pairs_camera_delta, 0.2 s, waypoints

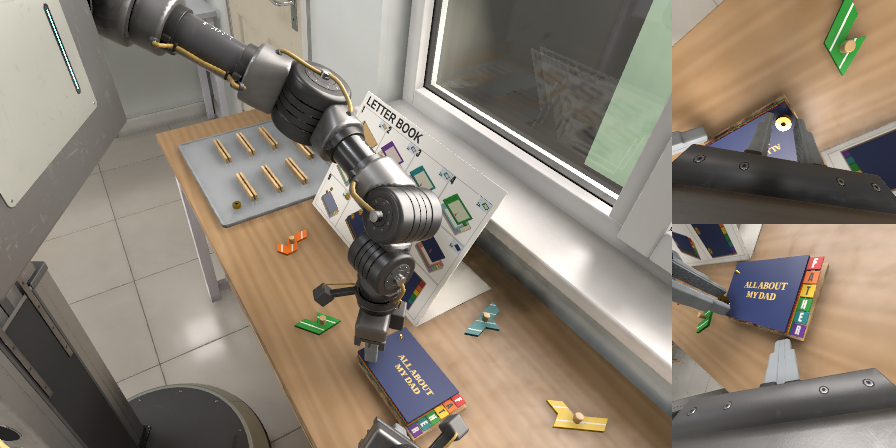R 94 319 706, 7 8 99, 83 55 -10, 0. L 64 207 793, 0 75 66, 25 -64 72, 29. Base. Camera 730, 0 -75 -67

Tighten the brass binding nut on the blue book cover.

R: position x=+0 y=+0 z=+0 | L: position x=-1 y=+0 z=+0 rotation rx=+0.1 ry=+20.5 rz=+18.3 grip=-20 | base forward=+0 left=+0 turn_left=+0.0
